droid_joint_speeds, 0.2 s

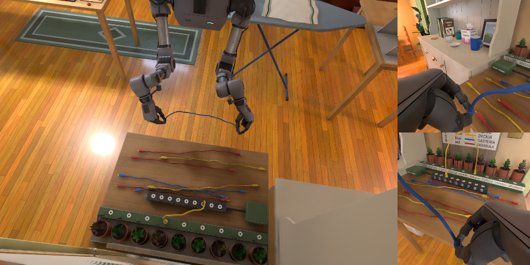R joints 33 -10 94 15 -97 16, 598 -108 132, -18 46 -87, 98 8 -16, 0, tips 15 37 124, 21 57 125, 5 45 63, -12 43 56, -28 40 51. L joints 21 -9 101 -33 -80 73, 598 289 135, 49 -18 -85, -36 -93 0, 0, tips 14 -37 124, 21 -56 125, 5 -45 63, -12 -43 56, -28 -40 51. Torso joints 458. Base. Camera 1207 130 1158, -48 -4 -87, -14 99 3

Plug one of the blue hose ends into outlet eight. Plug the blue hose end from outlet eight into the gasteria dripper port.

[-0.08, 0.00, 0.13, 0.53, -0.05, 0.40, 1.00, 0.000, 0.000, 0.000, 0.000, 0.000, 0.000, 0.000, 0.000, 0.000, 0.000, 0.000, 0.000, 0.000, 0.000, 0.000, -0.14, 0.07, 0.39, 0.25, -0.25, 0.77, 1.00, 0.000, 0.000, 0.000, 0.000, 0.000, 0.000, 0.000, 0.000, 0.000, 0.000, 0.000, 0.000, 0.000, 0.000, 0.000, 0.000, 0.000, 0.000, 0.00]
